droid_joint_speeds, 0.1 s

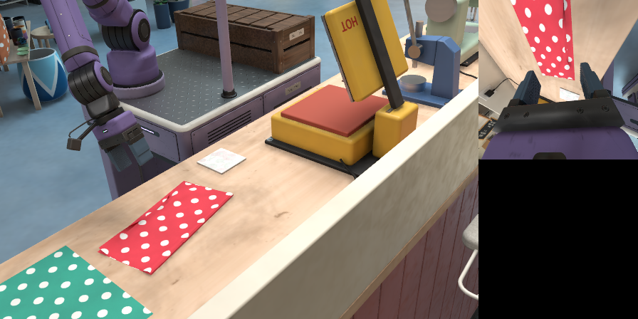R joints -23 39 32 109 4 20 31, 609 434 129, -8 43 -90, 17 -88 -44, 70. Camera 1122 1282 680, -61 -61 -51, -68 73 -7

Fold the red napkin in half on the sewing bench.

[-0.59, -0.18, -0.54, -0.31, -0.41, 0.76, 0.61, 0.23]
